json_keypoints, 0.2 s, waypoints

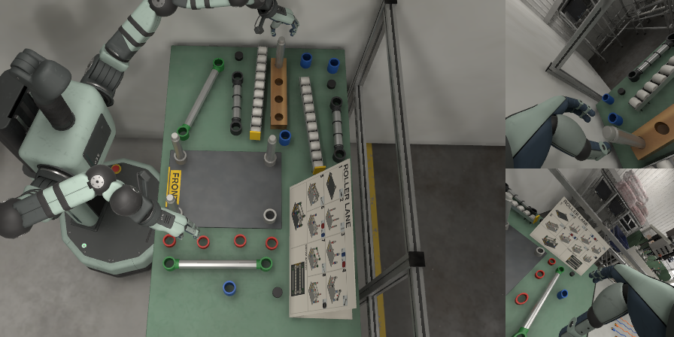R 477 -216 353, 0 0 -100, 100 0 0, 81, tips 13 -11 103, 20 89 104, 5 89 105, -9 33 55. L 566 534 224, 0 0 -100, -91 -42 0, 46, tips 12 -10 105, 20 -68 105, 5 -68 105, -9 -34 55. Base. Camera 739 -514 1656, -9 36 -93, 96 28 2
{"right": {"points": [477.5, -216.2, 472.9, 427.0, -216.3, 353.0, 527.6, -216.3, 352.9], "thumb": [12.6, -10.6, 103.2], "index": [19.8, 88.9, 104.3], "middle": [5.2, 89.4, 105.3], "ring": [-8.6, 33.4, 55.2]}, "left": {"points": [565.9, 534.1, 343.9, 536.2, 520.0, 223.9, 595.7, 547.4, 223.8], "thumb": [12.3, -10.2, 104.8], "index": [20.1, -68.4, 105.3], "middle": [5.3, -68.2, 105.4], "ring": [-8.7, -33.7, 55.2]}, "base": [0.0, 0.0, 0.000]}

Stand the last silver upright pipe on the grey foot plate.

{"right": {"points": [477.5, -216.6, 472.8, 426.9, -216.5, 353.0, 527.5, -216.5, 352.7], "thumb": [12.5, -10.2, 103.3], "index": [19.9, 89.0, 104.3], "middle": [4.8, 89.5, 105.3], "ring": [-8.6, 33.4, 55.1]}, "left": {"points": [565.5, 533.1, 335.2, 536.0, 518.9, 215.3, 595.2, 546.3, 215.2], "thumb": [12.3, -10.5, 104.8], "index": [20.1, -68.5, 105.3], "middle": [5.3, -68.3, 105.3], "ring": [-8.7, -33.7, 55.0]}}
